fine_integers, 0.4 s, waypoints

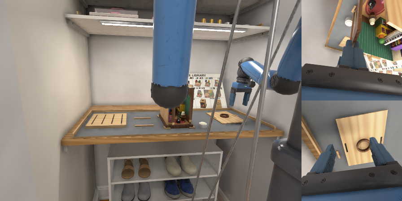R 522 -321 119, 8 0 -100, 0 100 0, 76. L 433 49 221, 15 -52 -84, 96 28 0, 4. Base. Camera -286 322 328, 96 -15 -22, -15 -99 2
52174,-32076,11944,-47,30585,1,7588,43328,4867,22080,15877,21162,-4685,375,0,0,0

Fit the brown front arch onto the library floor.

52193,-32085,11933,-44,30576,-4,7535,43594,5109,21855,15922,21193,-4583,175,-5,-1,0
